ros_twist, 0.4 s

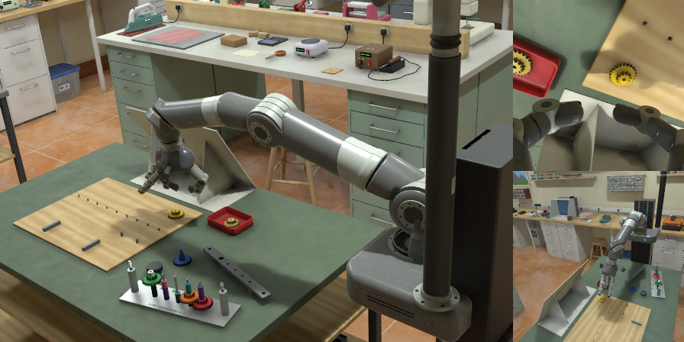R 851 3 115, 15 -24 -96, 91 42 4, 31, tips 0 -28 158, 30 123 159, 0 26 160, -30 124 157. Base. Camera -591 1182 1042, 63 -65 -43, -74 -66 -8

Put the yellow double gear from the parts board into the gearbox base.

twist: {linear: {x: 0.100, y: 0.005, z: -0.047}, angular: {x: -0.08, y: -0.11, z: 1.68}}
gripper: {position: 0.031}
thumb: {thumb_x: 0.000, thumb_y: 0.000, thumb_z: 0.000}
index: {index_x: 0.000, index_y: 0.000, index_z: 0.000}
middle: {middle_x: 0.000, middle_y: 0.000, middle_z: 0.000}
ring: {ring_x: 0.000, ring_y: 0.000, ring_z: 0.000}
cmd_vel: {linear: {x: 0.000, y: 0.000}, angular: {z: 0.000}}
